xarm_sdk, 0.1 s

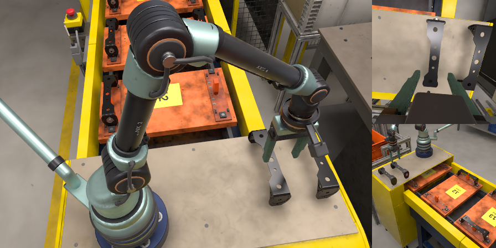R 316 -212 240, 0 0 -100, 72 -70 0, 60. Camera -81 -266 849, 45 39 -81, 61 -79 -4
arm.set_servo_cartesian([315.5, -212.0, 239.7, -180.0, 0.0, 45.7])
arm.set_gripper_position(637)

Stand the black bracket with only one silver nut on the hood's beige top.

arm.set_servo_cartesian([315.3, -212.9, 250.9, -179.7, 0.0, 45.7])
